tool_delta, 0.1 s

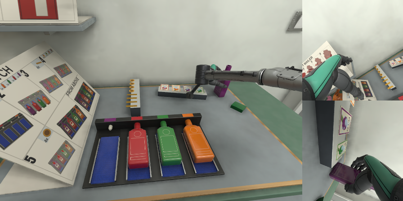R 339 339 602, 88 46 14, -16 1 99, 56, tips 15 10 125, 21 81 126, 4 81 126, -12 80 122, -27 80 109. L -129 -61 394, -2 98 22, 9 22 -97, 96, tips 15 12 123, 21 -106 124, 4 -106 125, -13 -107 122, -28 -104 102. Base. Head -6 29. Camera 421, 1 60 80, 100 -1 0

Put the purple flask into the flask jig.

R500500500500500500482t502532494i499484498m500491498r500496500l501497500 L500500500 B500500500
